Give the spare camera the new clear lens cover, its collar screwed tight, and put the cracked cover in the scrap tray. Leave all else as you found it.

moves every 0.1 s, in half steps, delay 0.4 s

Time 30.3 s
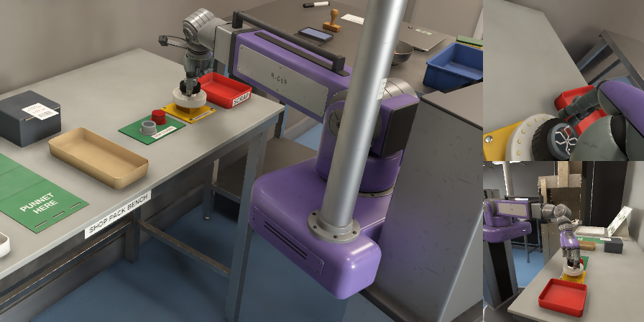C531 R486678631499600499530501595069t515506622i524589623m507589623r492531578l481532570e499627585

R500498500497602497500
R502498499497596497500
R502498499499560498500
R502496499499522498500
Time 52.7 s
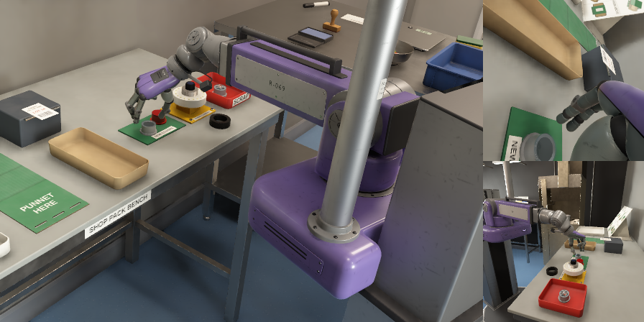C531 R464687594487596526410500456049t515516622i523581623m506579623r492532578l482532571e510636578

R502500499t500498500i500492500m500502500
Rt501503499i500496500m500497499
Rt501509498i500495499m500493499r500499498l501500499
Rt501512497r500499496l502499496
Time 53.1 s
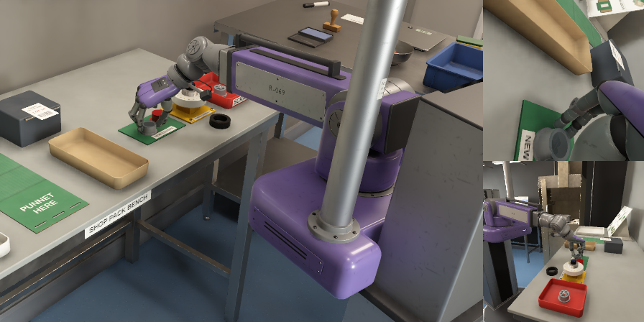C531 R464692594487596526410500456031t515523623i524570623m506568624r492532578l482532571e510639578

Rt501510497m500496499
Rt501511497r500499496l502499496
Rt501512497i499494499m500495498r500499496l502499496
R502496499r500499496l501499496
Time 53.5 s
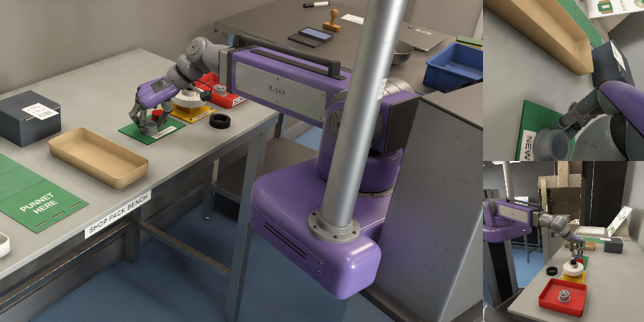C531 R464692594487596526410500456030t515522623i524568623m506567623r492531577l482532570e510639578

R502484499r500499496l501499496
R503472501r500499496l501500497
R503462503500502500500r500499496l501500497
R507452508500506500500r500499496
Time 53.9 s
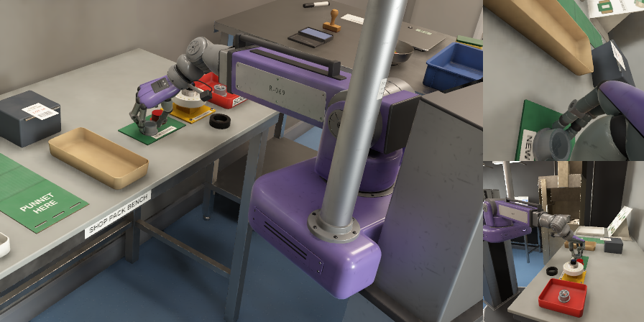C531 R464691594487596526410500456030t515523622i524568623m507567623r492530572l484530564e510639578

R517444526501510502500
R529440547500514500500r500500496l500501499
R541446565500516500500
R546454574500516500500t502513497i499493499m499493498l500501499
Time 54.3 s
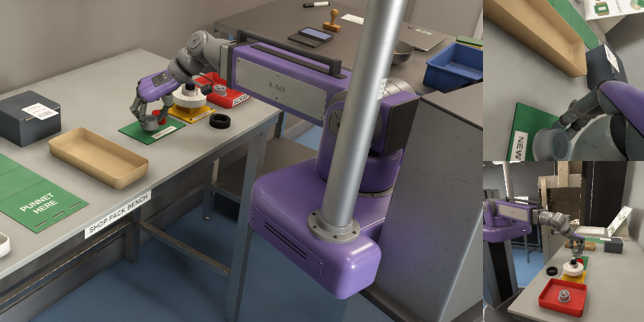C531 R464685595488596526410500457030t515523622i524568623m507567623r492529569l484530560e511632578

R547464577500516500500t502515496i499492498r499500497l500501499
R548470579500516500500m500492497
R550480581502516499500
R547490577502514499500
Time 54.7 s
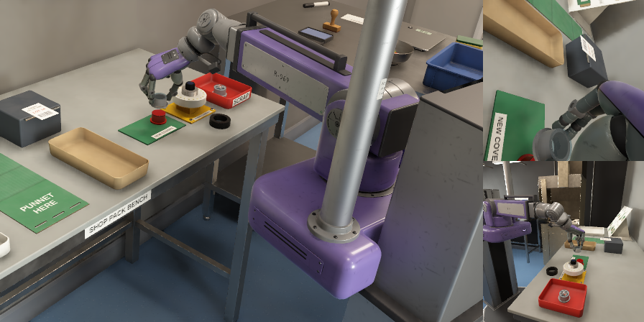C531 R471673606490596527406500466030t515523622i524568623m507567623r492529566l483530558e517623586

R538504561502512499500
R526514542500510500500
R515510521
hold
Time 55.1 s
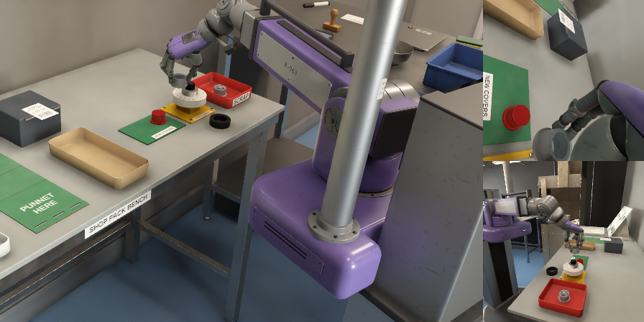C531 R482668623493596528403500478029t515523622i524568623m507566623r492529564l483531556e524620598

R502500499
R502500499502500499500
hold
R497500499
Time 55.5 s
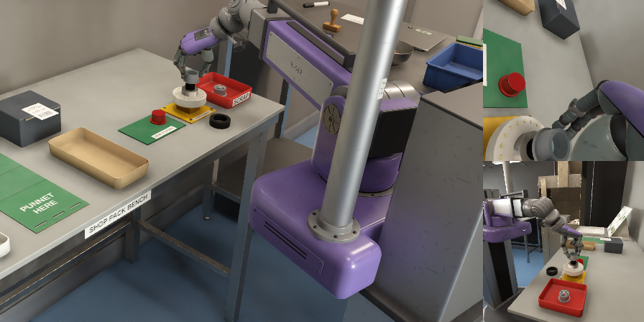C531 R486670631495596528401499483029t515523622i524568623m507566623r492529564l483531556e527621602

R496502499
R498502501
R502504499
R502506499
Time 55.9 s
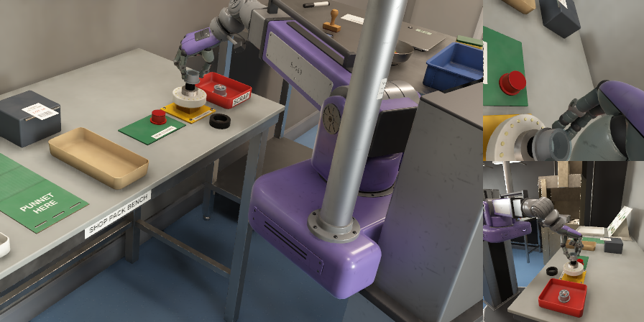C531 R486670631495596529401500483029t515523622i524568623m507566623r492529564l483531556e527622602

R502508499
R502508499
R502508499
R500506500
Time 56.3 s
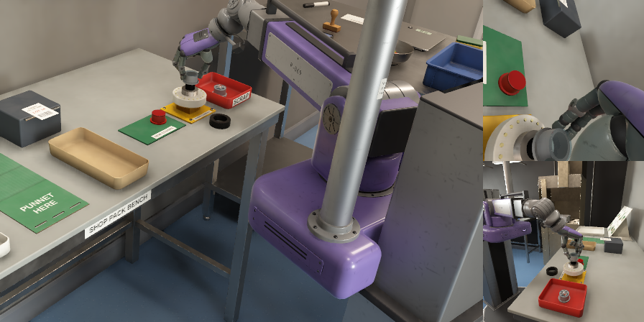C531 R486671631495596529401500483029t515523622i524568623m507566623r492529564l483531556e526623602

R500506500
R502508499
R502510499
R502508499
